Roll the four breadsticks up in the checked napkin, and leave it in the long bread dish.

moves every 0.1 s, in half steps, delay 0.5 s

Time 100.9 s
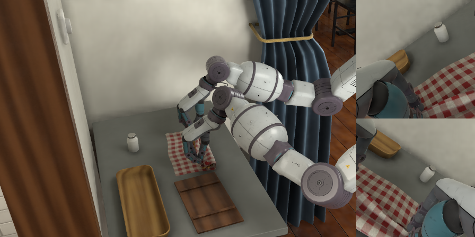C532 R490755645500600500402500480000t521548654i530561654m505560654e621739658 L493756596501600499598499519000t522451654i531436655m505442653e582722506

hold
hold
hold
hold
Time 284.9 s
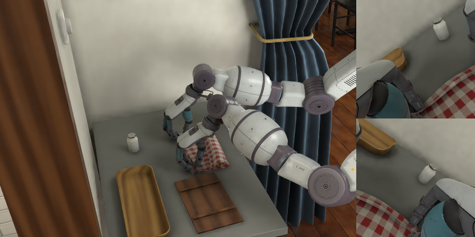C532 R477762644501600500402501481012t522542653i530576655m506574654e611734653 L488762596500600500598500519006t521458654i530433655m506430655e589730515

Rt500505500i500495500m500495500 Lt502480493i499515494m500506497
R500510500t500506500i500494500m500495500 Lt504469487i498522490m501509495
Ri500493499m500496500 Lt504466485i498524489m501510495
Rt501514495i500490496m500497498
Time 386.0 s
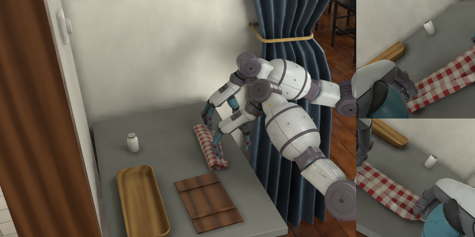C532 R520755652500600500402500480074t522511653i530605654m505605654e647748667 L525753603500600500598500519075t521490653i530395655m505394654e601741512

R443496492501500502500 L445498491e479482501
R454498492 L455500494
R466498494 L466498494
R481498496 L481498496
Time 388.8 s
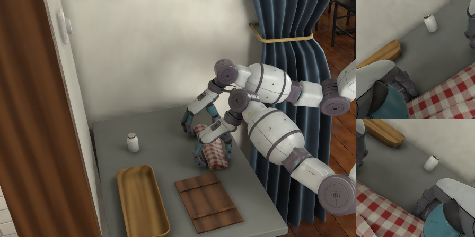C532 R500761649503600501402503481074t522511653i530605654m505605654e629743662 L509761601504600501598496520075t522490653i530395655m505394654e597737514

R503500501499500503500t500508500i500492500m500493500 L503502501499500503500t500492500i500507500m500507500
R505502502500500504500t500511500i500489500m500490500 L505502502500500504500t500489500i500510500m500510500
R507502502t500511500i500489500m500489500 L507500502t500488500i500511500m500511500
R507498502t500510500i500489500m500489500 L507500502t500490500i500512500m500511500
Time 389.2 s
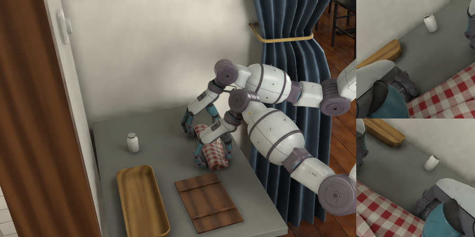C532 R500761649503600501402503481074t522511653i530605654m505605654e629743662 L509762601504600501598496520074t522490653i530395654m505394654e597737514

R507500502t500509500i500489500m500489500 L507500502t500491500i500512500m500511500
R507504502t500509500i500489500m500488500 L507502502t500491500i500511500m500511500
R507504502t500509500i500488500m500488500 L507504502t500491500i500512500m500512500
R506504500t500500499i500499500m500499500 L507506502t500502500i500500499m500512500
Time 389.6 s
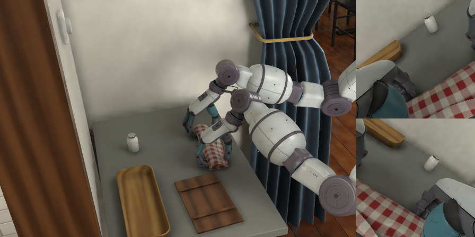C532 R500762649502600500402502481057t522519653i530596654m505597654e631743662 L509762601501600500598499520058t522481653i530402655m505402654e597737513

R504506500t500507499i500496499m501497499 L504506500t500495499i500504499m501502499
R504506500t500511498i500494498m501496498 L503506501t501489498i500506498m501503498
R504504500 L503504501
R503504501 L502502499i500506499
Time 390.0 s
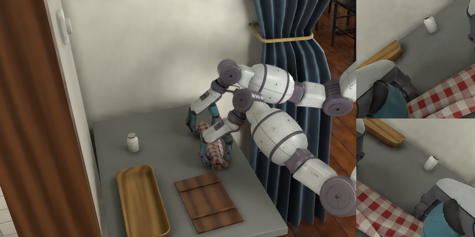C532 R502761649501600500402501481038t522526654i530585655m505585655e632744662 L511761601501600500598499520039t521474654i530415655m505414655e598738513

Rt501506499
Rt501505499 L500500500t500495499i500503500
Rt501506499i500497500m500498500 Lt500494499i500504499m500501500
Rt500507499i500496500m500497500 Lt500493499m500502500
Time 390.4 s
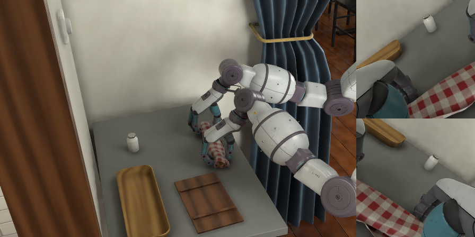C532 R503761649501600500402501481034t521528653i530582654m506583655e633744663 L512762602501600500598499520036t521474653i530418654m506417654e598738513

R500502500t500507499i500495499m500497499 L500504500t500493499i500505499
R500504500t500508499i500494499m500496499 Lm500503500
R500504500t501509498m500496499 L500504500t500493498i500506499m500503499
R500504500 L500502500t500492499
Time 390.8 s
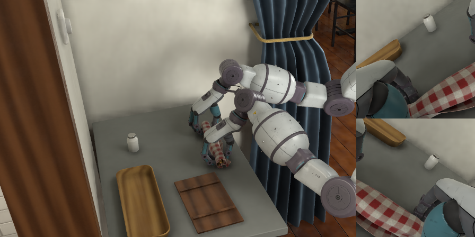C532 R503762650501600500402501481026t522533653i530579654m506580654e634744663 L512762602501600500598499520026t522467653i530421654m506419654e599739513

Ri500493498 Lm500503499
hold
Li499506498
Lt501491498i499507499m500503500
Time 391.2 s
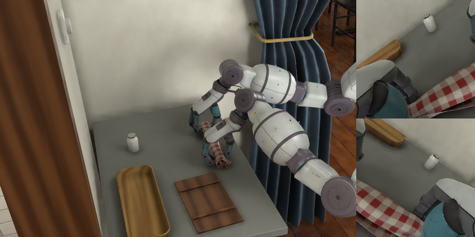C532 R503762650501600500402501481025t521533653i530579655m506579654e634744663 L512762602501600500598499520024t522466653i530422654m506420654e599739513

hold
Lm500504499
Lt501490498
Lt501489498i500508498
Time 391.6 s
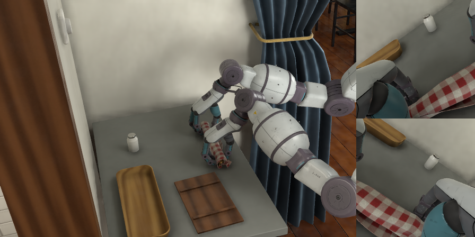C532 R503762650501600500402501481025t522533653i530578655m506578654e634744663 L512762601501600500598499520024t521467653i530422654m506421654e599739513

Lm500504499
hold
hold
Lm500504499
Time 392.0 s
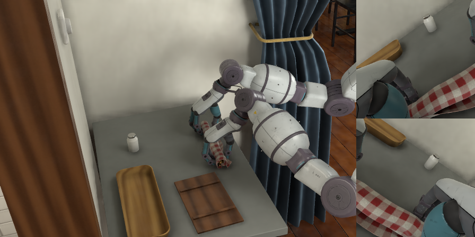C532 R503762650501600500402501481025t522533653i530578654m506578654e634744663 L512761602501600500598499520025t521467653i529423655m506421655e599738513

hold
hold
hold
hold
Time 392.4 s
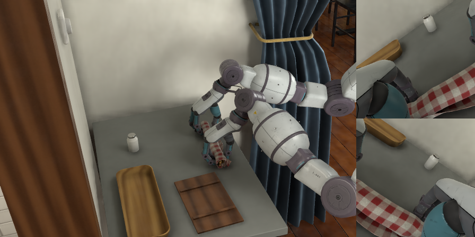C532 R503762650501600500402501481024t522533653i530578654m506578654e634744663 L512762602501600500598499520025t521468653i530423655m506422654e599739513

hold
Li500508498
hold
hold
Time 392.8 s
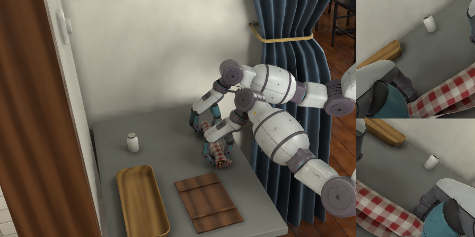C532 R503762650501600500402501481024t523533653i530578654m506578654e634744663 L512762602501600500598499520024t521468654i530423655m506423655e599739513

hold
hold
Lt501487498
hold
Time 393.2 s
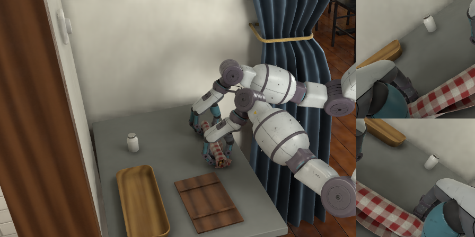C532 R503762650501600500402501481024t522534653i530578654m506578654e634744663 L512761602501600500598499520024t521468654i530423655m506423655e599738513

hold
Lt501487497i500509498m500505499
hold
Lt501487497
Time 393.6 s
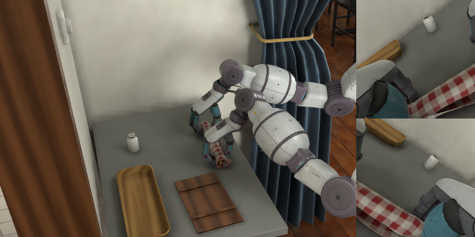C532 R503762650501600500402501481024t522534653i530578654m506578654e634744663 L512762602501600500598499520024t521468654i530423655m506423655e599739513

Lt501486497
hold
hold
hold
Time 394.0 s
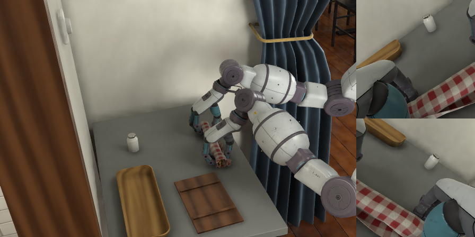C532 R503762649501600500402501481025t522533653i530578654m506578654e634744663 L512762602501600500598499520024t521468654i530423655m506423655e599739513

Li499509497
hold
hold
hold
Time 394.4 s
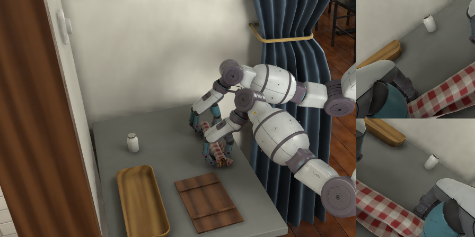C532 R503762649501600500402501481025t522533653i530578654m506578654e634744663 L512762602501600500598499520024t522468654i530424656m505423655e599739513

hold
hold
hold
hold
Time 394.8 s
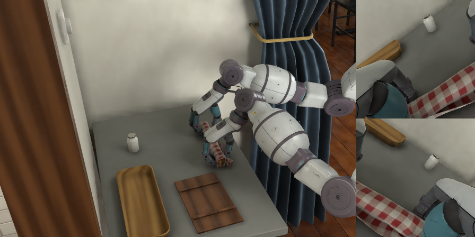C532 R503762649501600500402501481024t522533653i530578654m506578654e634744663 L512762602501600500598499520024t522468654i530423655m505423655e599739513

hold
hold
hold
hold
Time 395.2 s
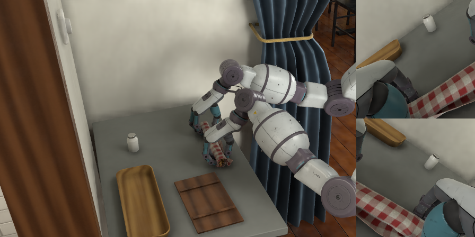C532 R503762649501600500402501481024t523534653i530578654m506579654e634744663 L512762602501600500598499520024t522468654i530424655m505423655e599739513

hold
hold
hold
hold
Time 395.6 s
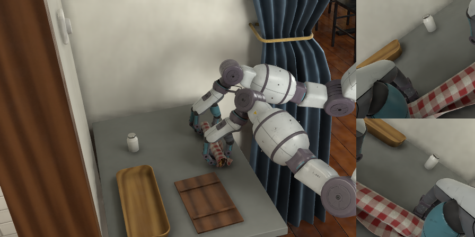C532 R503762649501600500402501481025t523533653i530578654m506579654e634745663 L512762602501600500598499520024t522468654i530424655m505423655e599739513

hold
hold
hold
hold
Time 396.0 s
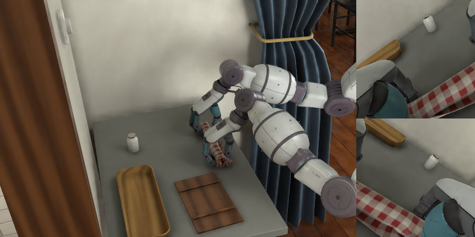C532 R503762649501600500402501481024t523533653i530578654m506579654e634745663 L512762602501600500598499520024t522468654i530423655m505423655e599739513

hold
hold
hold
hold
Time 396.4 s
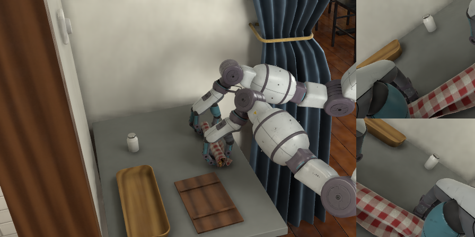C532 R503762649501600500402501481024t523534653i530578654m506578654e634745663 L512762602501600500598499520024t522468654i530423655m505423655e599739513

hold
hold
hold
hold
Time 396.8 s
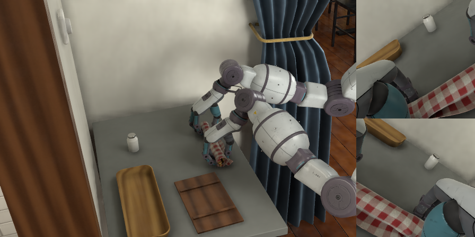C532 R503762649501600500402501481024t523534653i530578654m506578654e634745663 L512762602501600500598499520025t522468654i530423655m505423655e599739513

hold
hold
hold
hold
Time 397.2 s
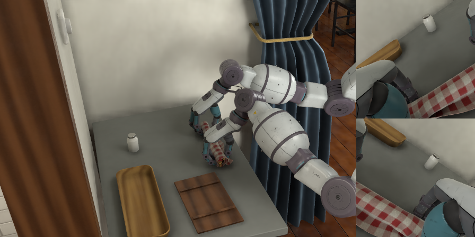C532 R503762649501600500402501481024t523533653i530578654m506578654e634745663 L512762602501600500598499520024t522468654i530423655m505423655e599739513

hold
hold
hold
hold
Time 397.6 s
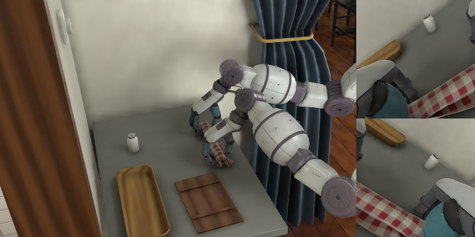C532 R503762649501600500402501481024t522534653i530578654m506578654e634745663 L512762602501600500598499520024t522468654i530423655m505423655e599739513

hold
hold
hold
hold
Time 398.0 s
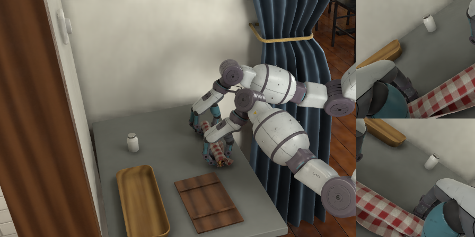C532 R503762649501600500402501481023t522535652i530578654m506578654e634745663 L512762602501600500598499520024t522468654i530423655m505423655e599739513

hold
Rt500507499i499495499
hold
hold
